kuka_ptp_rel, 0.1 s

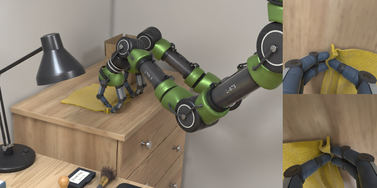R joints -3 30 92 -9 -86 -167, 670 -208 14, -5 1 -100, -98 21 5, 0, tips 0 -6 140, 12 8 143, -12 9 143. L joints -26 39 76 -18 -82 -153, 672 -38 14, -5 0 -100, 100 6 -5, 0, tips 0 6 139, 12 -9 143, -12 -8 143. Torso joints 505. Camera -26 1323 662, 37 -86 -36, -91 -41 5

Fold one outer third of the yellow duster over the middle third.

R: PTP_REL {A1 0.03, A2 0.10, A3 -0.14, A4 0.02, A5 0.05, A6 -0.02}
R: SET_thumb({thumb_x 0.0, thumb_y 1.0, thumb_z 0.2})
L: PTP_REL {A1 0.02, A2 0.04, A3 -0.24, A4 0.00, A5 0.19, A6 0.05}
L: SET_thumb({thumb_x 0.0, thumb_y -1.7, thumb_z -1.2})
